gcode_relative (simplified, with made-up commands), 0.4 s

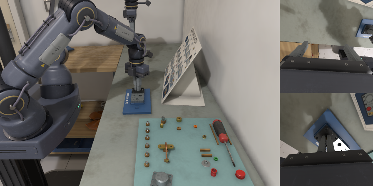R 450 138 897, 0 -1 -100, 78 -63 0, 4. L 424 415 1101, 0 0 -100, 0 -100 0, 110. Base. Camera 498 -761 1350, -4 88 -47, 100 2 -4

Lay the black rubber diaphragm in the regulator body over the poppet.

T1 G91 G1 X0.0 Y0.0 Z0.0 A0.0 B0.0 C0.0 S18.6
